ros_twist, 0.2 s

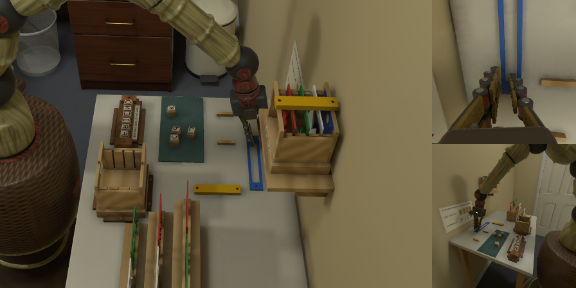R 691 130 829, 24 3 -97, -96 -14 -24, 15. Camera 629 -911 1979, -3 66 -75, 99 12 6

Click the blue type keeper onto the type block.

twist: {linear: {x: 0.002, y: -0.053, z: 0.044}, angular: {x: -0.03, y: 0.24, z: 0.04}}
gripper: {position: 0.047}
